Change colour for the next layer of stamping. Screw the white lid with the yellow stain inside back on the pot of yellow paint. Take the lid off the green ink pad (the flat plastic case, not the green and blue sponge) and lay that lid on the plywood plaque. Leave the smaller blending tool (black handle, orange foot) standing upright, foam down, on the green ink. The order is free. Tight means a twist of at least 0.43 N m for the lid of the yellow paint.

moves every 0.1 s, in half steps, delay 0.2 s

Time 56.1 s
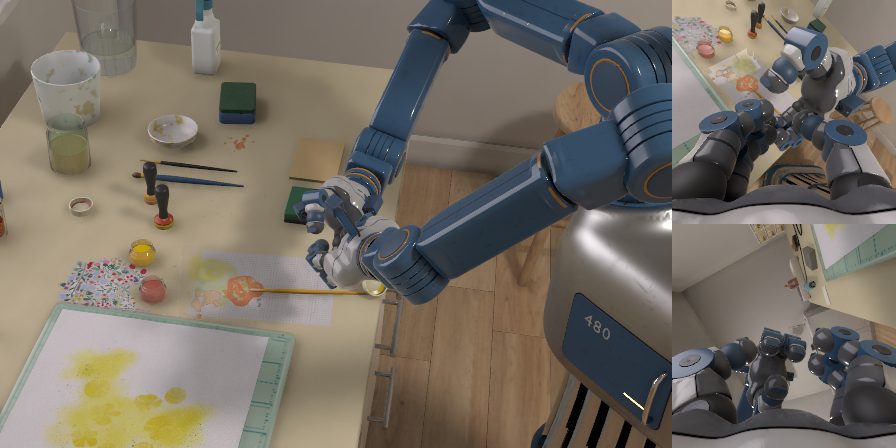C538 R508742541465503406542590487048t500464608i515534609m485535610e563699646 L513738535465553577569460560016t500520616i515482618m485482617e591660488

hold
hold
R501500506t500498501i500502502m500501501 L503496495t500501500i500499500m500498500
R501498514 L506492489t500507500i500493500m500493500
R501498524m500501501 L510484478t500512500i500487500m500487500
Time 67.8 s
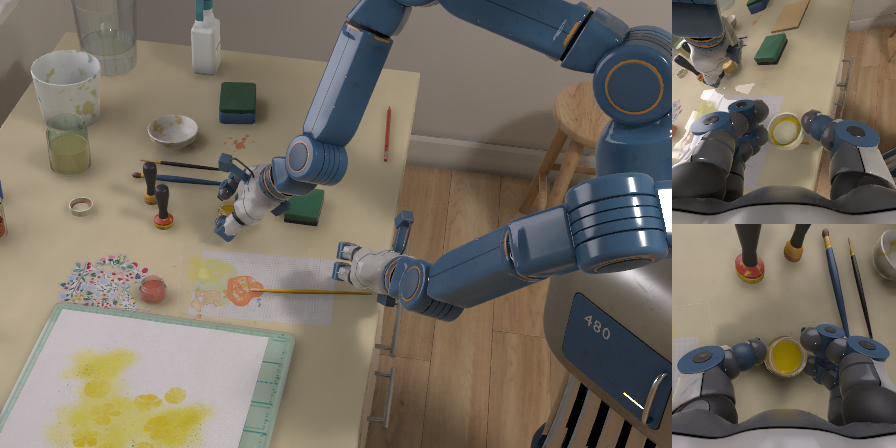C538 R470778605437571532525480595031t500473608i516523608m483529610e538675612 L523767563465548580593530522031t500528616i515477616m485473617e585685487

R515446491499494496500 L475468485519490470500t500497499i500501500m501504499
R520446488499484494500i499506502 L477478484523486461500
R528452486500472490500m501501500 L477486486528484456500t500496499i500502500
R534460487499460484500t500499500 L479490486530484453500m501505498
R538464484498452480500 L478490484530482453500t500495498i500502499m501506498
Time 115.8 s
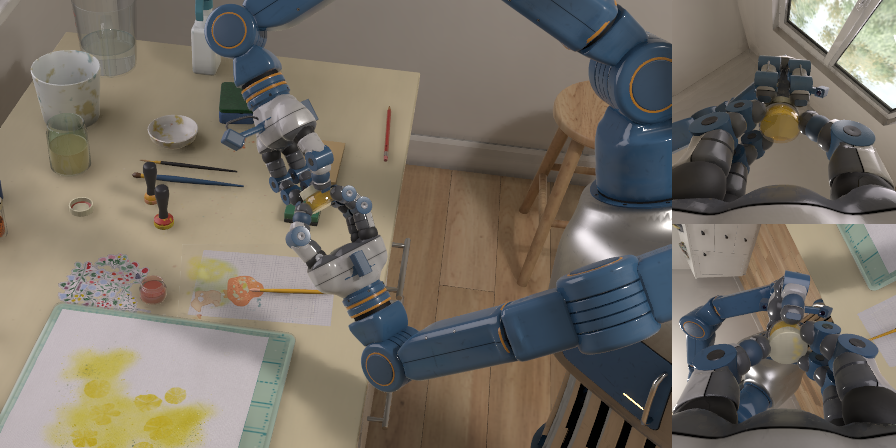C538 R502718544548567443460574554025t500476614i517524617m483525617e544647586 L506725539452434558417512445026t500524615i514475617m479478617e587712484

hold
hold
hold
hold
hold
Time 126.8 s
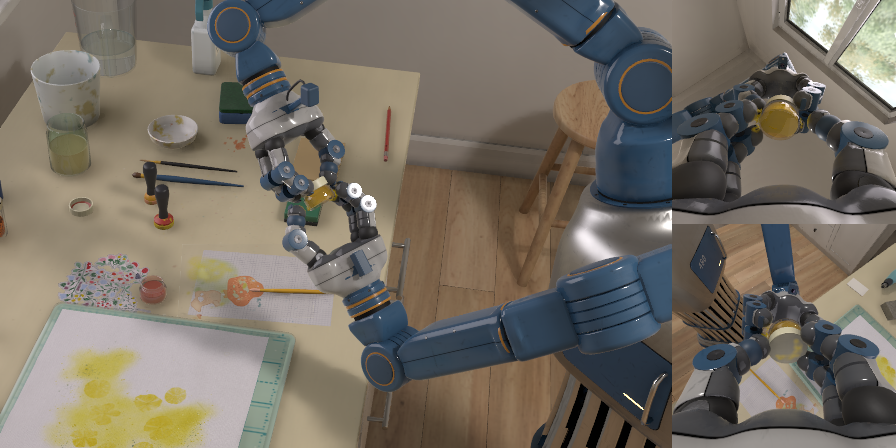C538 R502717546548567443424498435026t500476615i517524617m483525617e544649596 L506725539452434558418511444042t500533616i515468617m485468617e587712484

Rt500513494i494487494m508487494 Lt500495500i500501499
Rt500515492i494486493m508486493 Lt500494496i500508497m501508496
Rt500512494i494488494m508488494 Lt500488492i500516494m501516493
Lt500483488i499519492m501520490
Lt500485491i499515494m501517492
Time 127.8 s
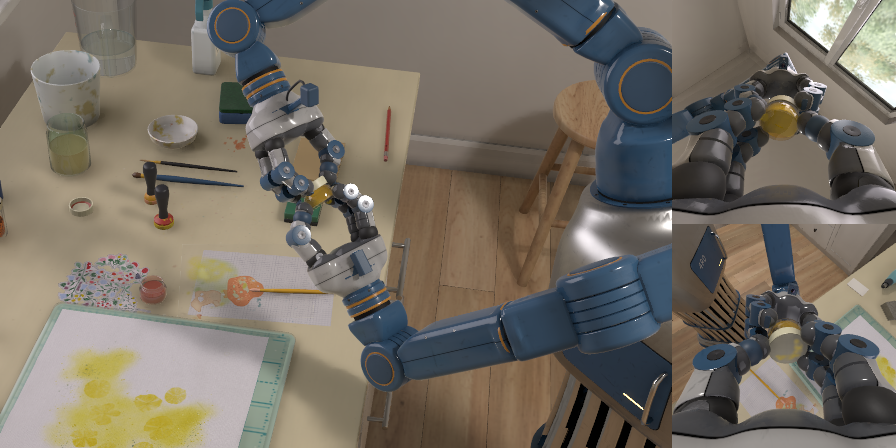C538 R502717546548567443424498435026t500476615i517524617m483525617e544649596 L506725539452434558417511445028t500524615i517474617m483473617e587712484

hold
R502500500504506497500
R502500500509512492500t500513493i493487493m508486493 Li496511495
R502500498510514488500t500515492i493485493m508484492 Li495512495m504515493
R502500498510514488500t500517491i493484492m507483491 Lt500486492i496514494m505517492
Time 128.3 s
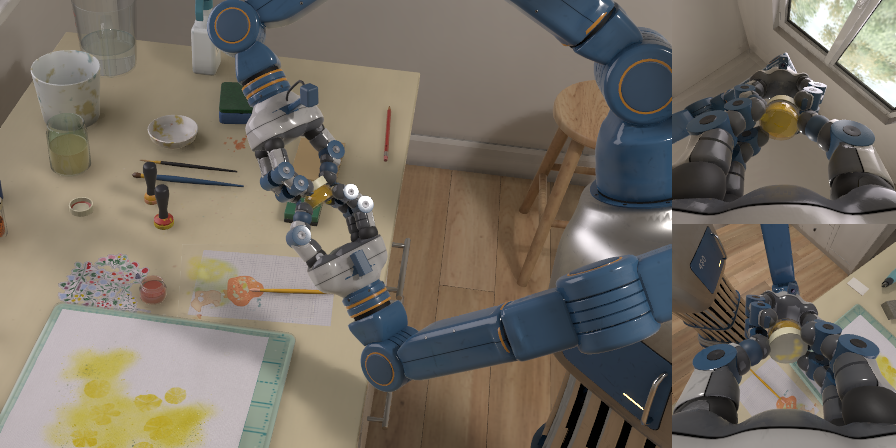C538 R502718546548567443423500436026t500476615i517524617m483525617e544649595 L506725539452434558417511445028t500524615i517474617m483473617e587712484

R500500500510514488500 Lt500484491i496515493m506518492
R502500502510514488500 Lt500483490i497516492m506518491
R502500500510514488500i490485492 Lm507518491
R502500500510514488500 Li500517492m503517492
R502500500510514488500
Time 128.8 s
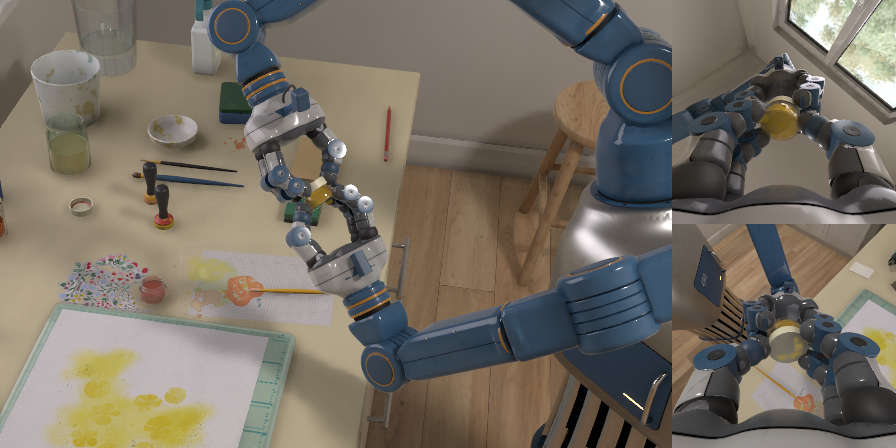C538 R502718546548567443416514447025t500477614i520523616m485526617e544649594 L506725539452434558417511445027t500524615i515474617m481474617e587713484

R502500500510516488500t500516491m504482490
R500500500510516488500
R500502500510514488500
hold
R500502502504504499500
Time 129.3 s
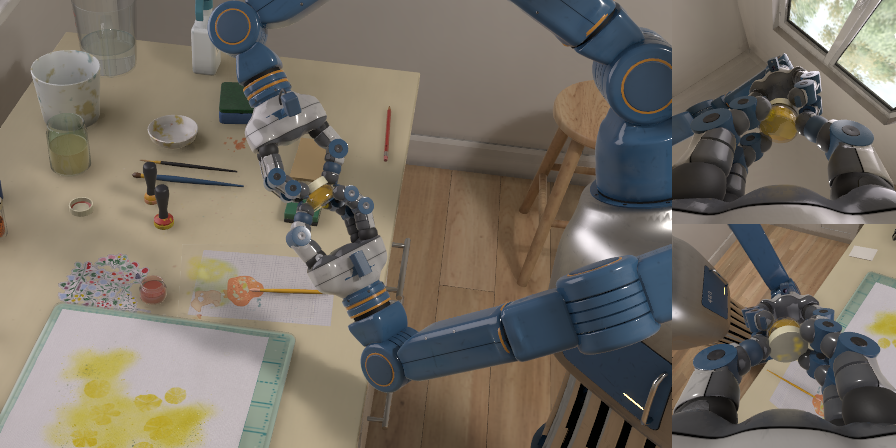C538 R502717545548566443413528460025t500477614i520523616m485526617e544648593 L506725539452434558417511445022t500522614i519480615m476476616e587713484

Ri488485492
hold
R498502500
hold
hold
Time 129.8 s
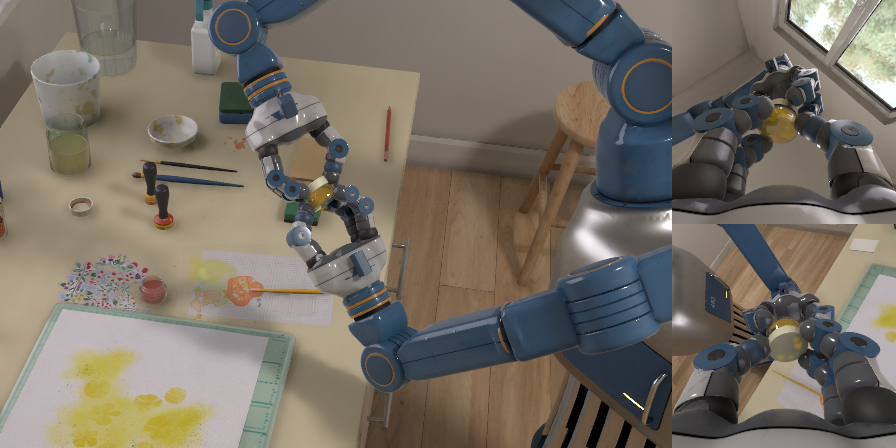C538 R503717546548566443413532464025t500477614i520523616m485526617e544648593 L506725539452434558417511445019t500521613i519483614m474476616e587713484

hold
hold
Ri487485492m503481490
hold
hold
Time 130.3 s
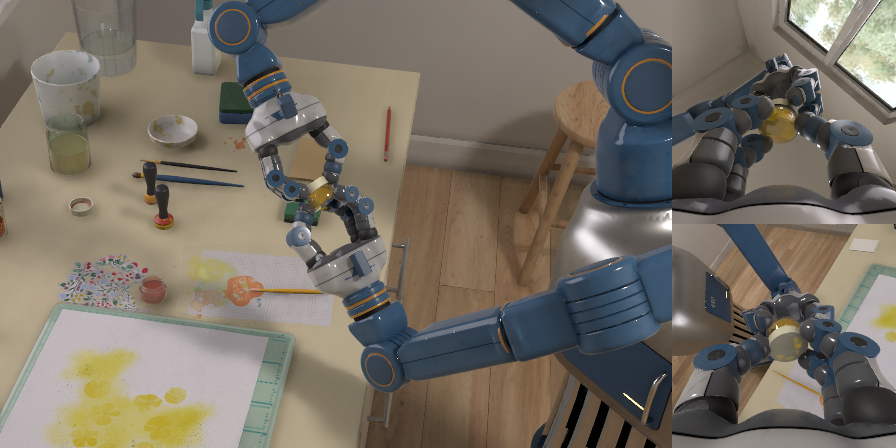C538 R502717545548566443413532464025t500477614i520523616m485526617e544648593 L506725539452434558418511445019t500521613i519483614m474476616e587713484

hold
hold
hold
hold
Rt501516491i486485492
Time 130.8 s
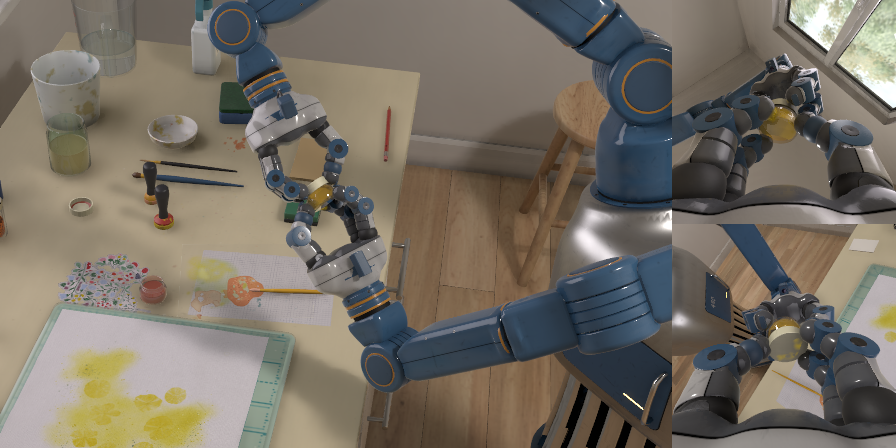C538 R502717545548566443413532464025t500477614i519523616m484526617e544648593 L506725539452434558417511445019t500521613i519483614m474476616e587713484

hold
hold
hold
hold
hold
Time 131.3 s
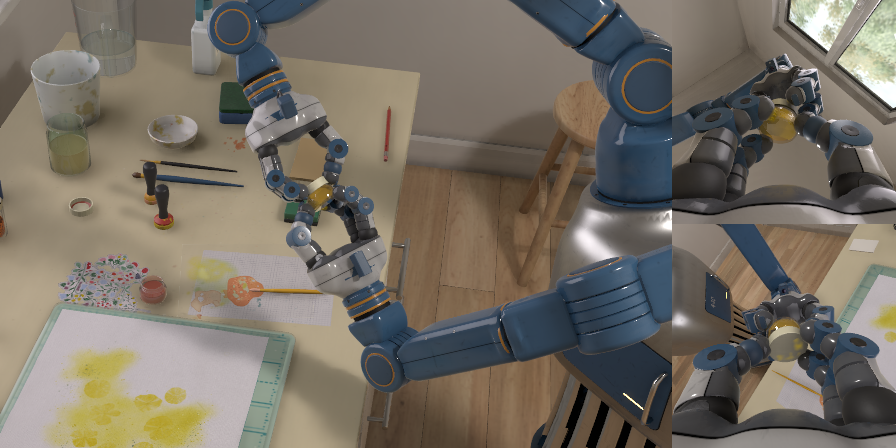C538 R502717545548566443413532463025t500477614i518523617m484525617e544648593 L506725539452434558417511445019t500521613i519483614m474476616e587713484

hold
hold
hold
hold
hold
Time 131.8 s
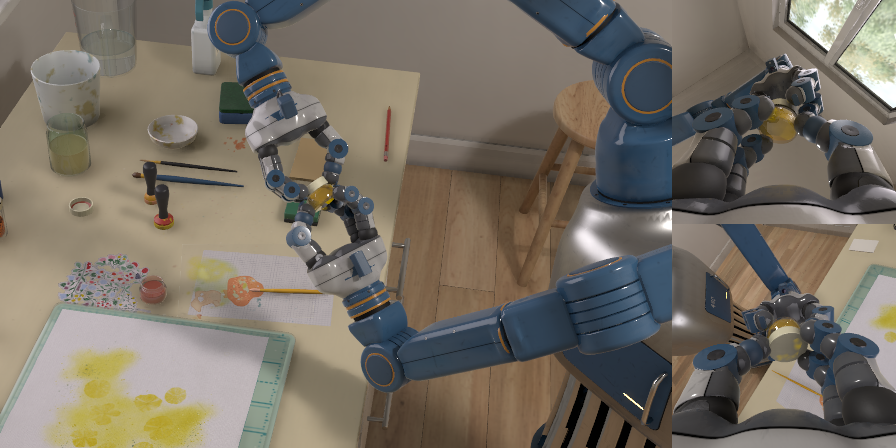C538 R502717545548566443413532463025t500477614i518523617m484525617e544648593 L506725539452434558417511445019t500521613i519483613m474476616e587713484

hold
hold
hold
Rt501516492i486485491
hold
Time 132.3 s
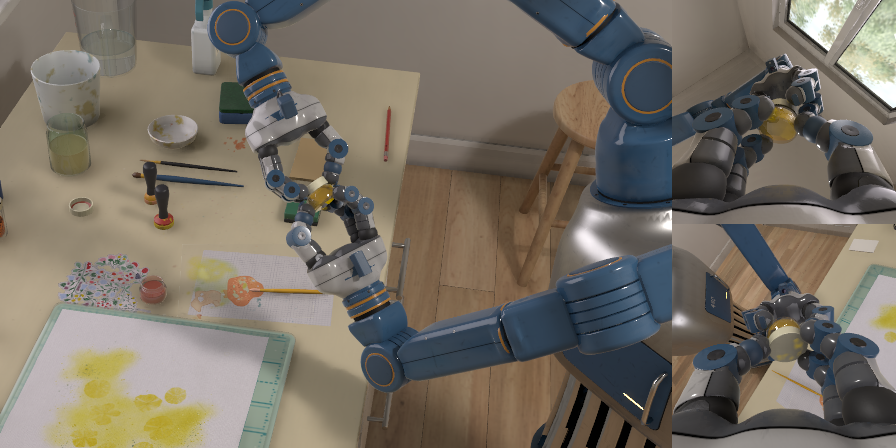C538 R502717545548566443413532463025t500477614i518523617m484525617e544648593 L506725539452434558417511445019t500521613i519483613m474476616e587713484

hold
hold
hold
Rt501516491i486485491
hold
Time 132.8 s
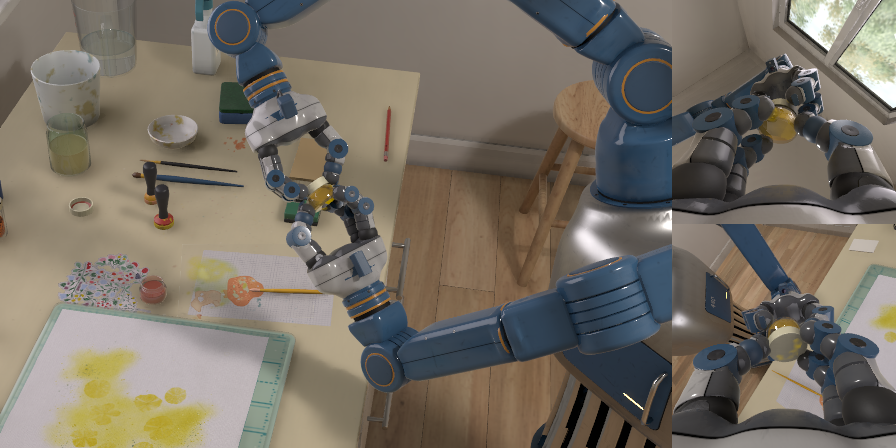C538 R502717545548566443413532463025t500476615i518523617m484525617e544648593 L506725539452434558417511445019t500521613i519483613m474476616e587713484

Li496508496m511516493
hold
hold
hold
hold
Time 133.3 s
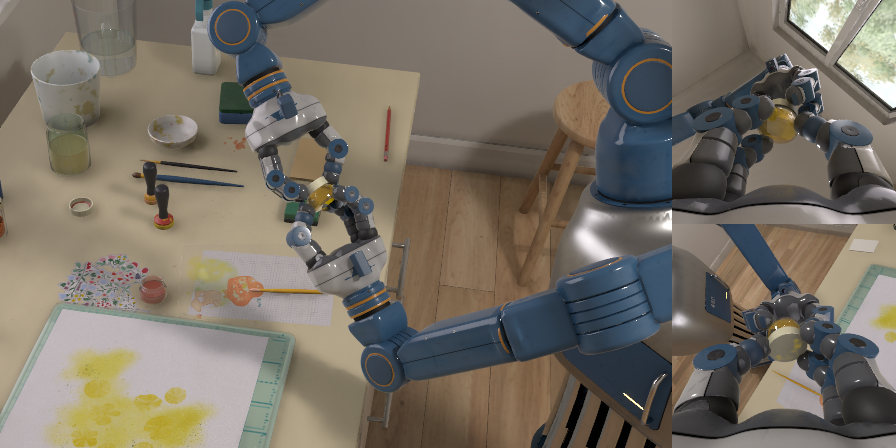C538 R502717545548566443413532463025t500476615i518523617m483525617e544648593 L506725539452434558417511445018t500521613i520483613m474477616e587713484

hold
Rt501516492m505486492
Rt501516492
Rt501516492
Rt501516492
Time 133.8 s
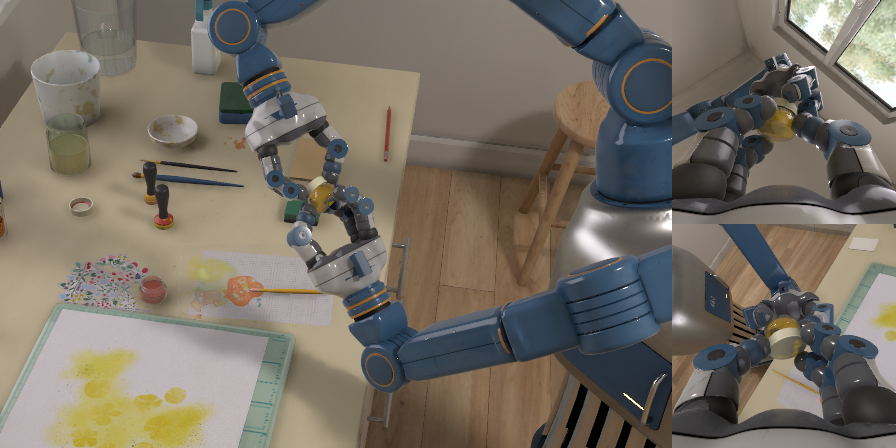C538 R502718546548567443412532464024t500477614i516524617m483522616e544648593 L506725538452434558418511445015t500518612i520485612m473477616e587713484

Rt501516492
Rt501516492
Rt501516491i489483490
Rt501516491
Rt501516491
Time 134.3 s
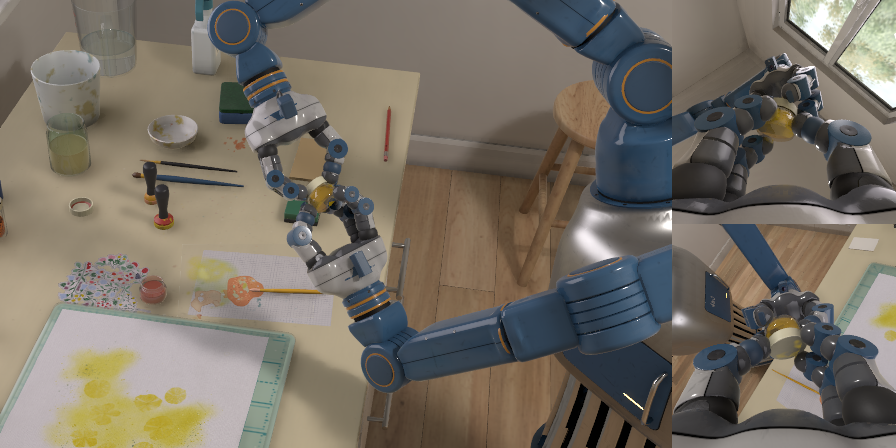C538 R502718546548567443412532464024t500477614i516524617m483522616e544648593 L506725538452434558418511445015t500518612i520485612m473477616e587713484

Rt501516492
Rt501516492
Rt501516492
hold
hold
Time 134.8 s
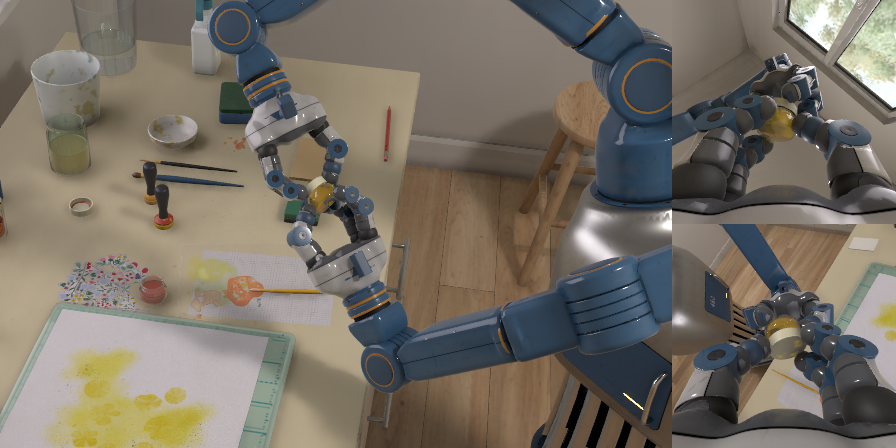C538 R502718546548567443412532464024t500477614i516524617m483522616e544648593 L506725538452434558418511445015t500518612i520485612m473477616e587713484

hold
hold
hold
hold
hold
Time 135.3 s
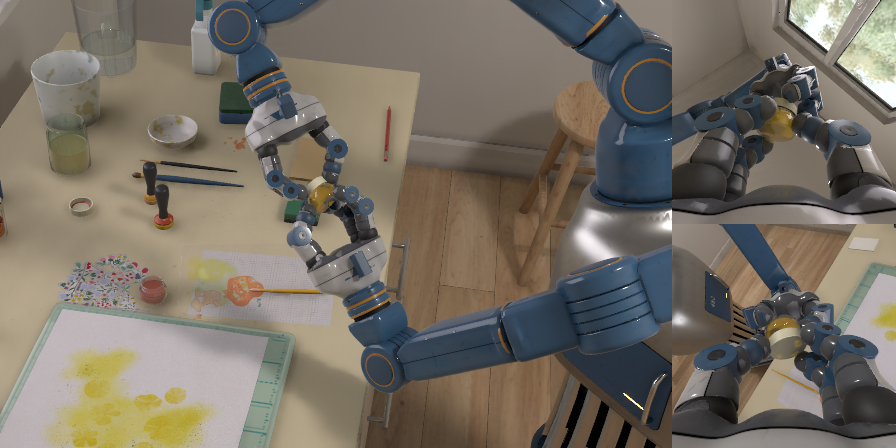C538 R502718546548567443412532464024t500477614i516524617m483522616e544648593 L506725538452434558418511445015t500518612i520485612m473477616e587713484

hold
hold
hold
hold
hold
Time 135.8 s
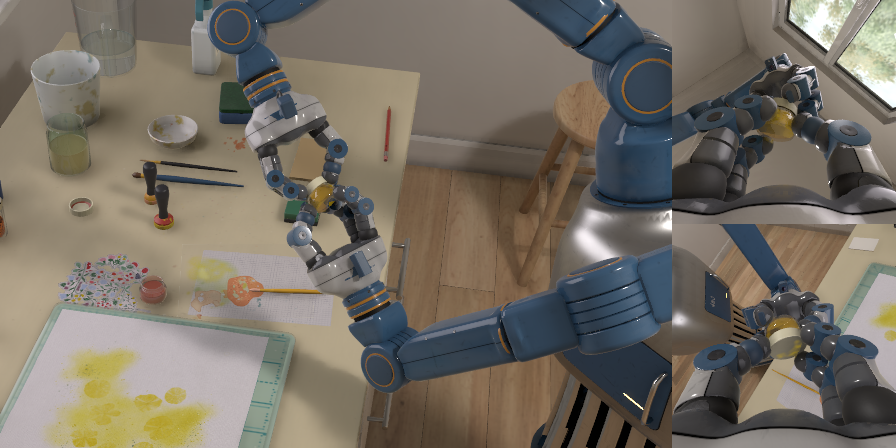C538 R502718546548567443412532464024t500477614i516524617m483522616e544648593 L506725538452434558418511445015t500518612i520485612m473477616e587713484

hold
Rt501516491i490483490m504486492
hold
Rt501515492i490484491m504487493
Rt501511495i490487493m504490495 Lt500492496i495502500m512512495
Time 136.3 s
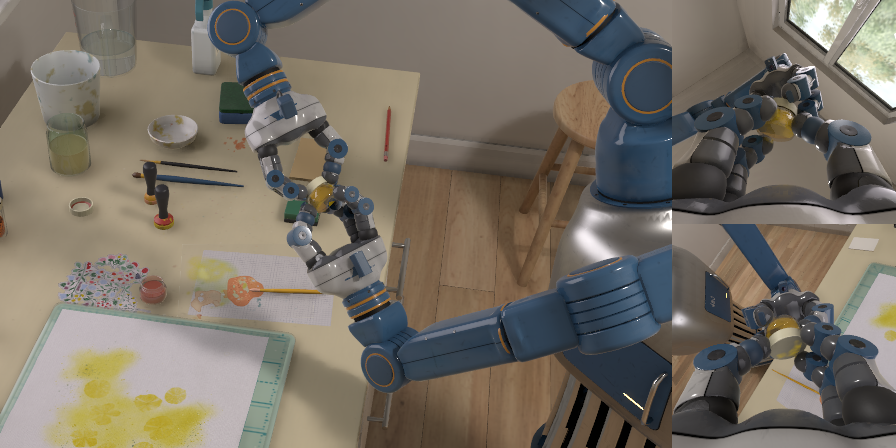C538 R502718546548567443412532464024t500477614i516524617m483522616e544648593 L506725538452434558418511445015t500518612i520485612m473477616e587713484

Rt501508497i490490494m504493496 Lt500494498i495500501m512510497
Rt501506498i490491495m504495497 Lt500497500i495498502m512508498
Rt501505498i492493496m504496498 Lt500498500i495497502m512506499
Rt501504499i493494497m504497499 Lt500498500i495496502m512505499
Rt501504499i494494498m504498499 Lt500498499i495496502
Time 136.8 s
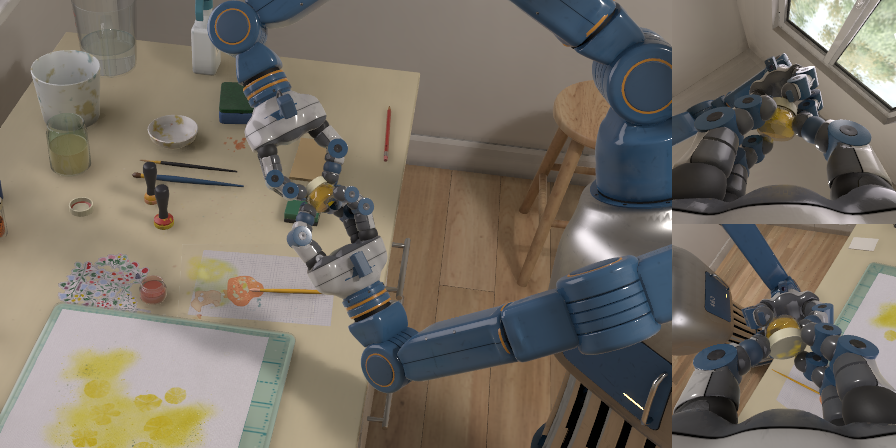C538 R502718546548567443412532464025t500476615i516525617m483522616e544648593 L506725538452434558418511444016t500519613i520485613m473476616e587713484

Rt501503499i495495498 Lt500499499m511504499
Rm504499500 Lt500499500
Lm511505499
Li495498502
Ri496495498 Lm511504500
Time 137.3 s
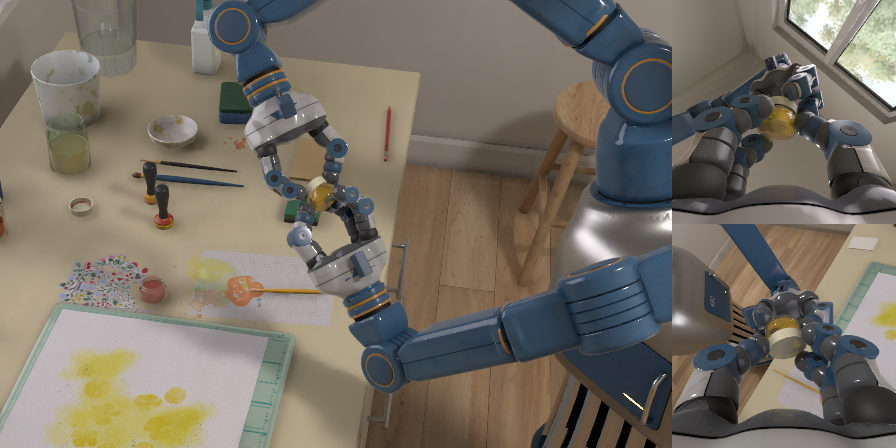C538 R502718546548567443412532464026t500476615i516525617m483522616e544648593 L506725538452434557418511444019t500521614i520482614m474477616e587713484

Rt500502499 Li495498502
hold
Rm503499500
Rm503500500 Lm510505499
hold
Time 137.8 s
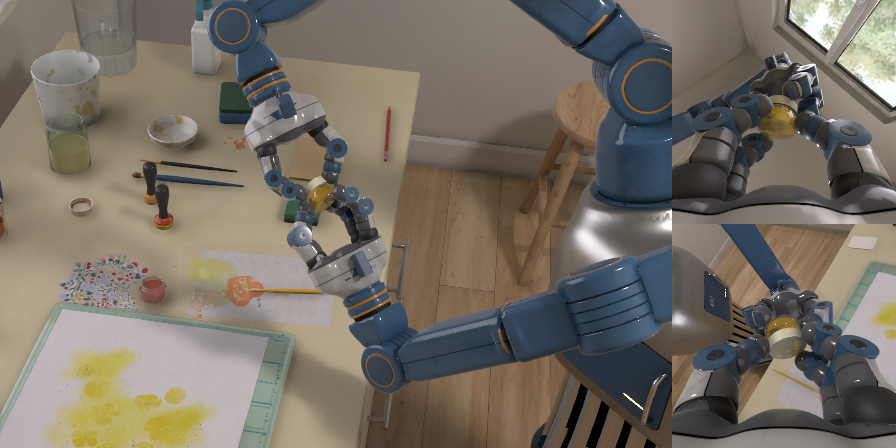C538 R502718546548567443412532464026t500475615i516525617m483522616e544648593 L506725538452433557418511444020t500521615i520482615m475477617e587713484

hold
hold
hold
hold
hold
